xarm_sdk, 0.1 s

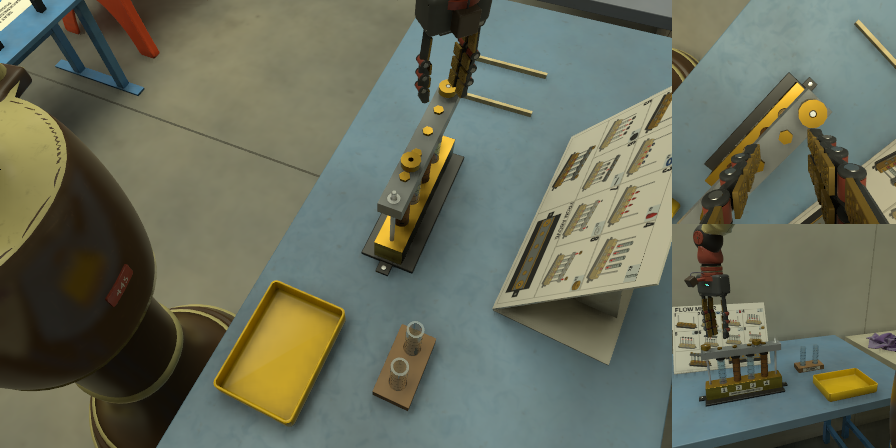R 595 424 1064, 0 0 -100, 81 59 0, 46. Camera 648 -200 1668, -20 48 -86, 96 28 -7
arm.set_servo_cartesian([595.0, 424.1, 1063.8, -180.0, 0.0, 126.3])
arm.set_gripper_position(298)

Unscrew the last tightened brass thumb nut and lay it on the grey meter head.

arm.set_servo_cartesian([600.0, 452.0, 1062.5, -180.4, 0.0, 98.3])
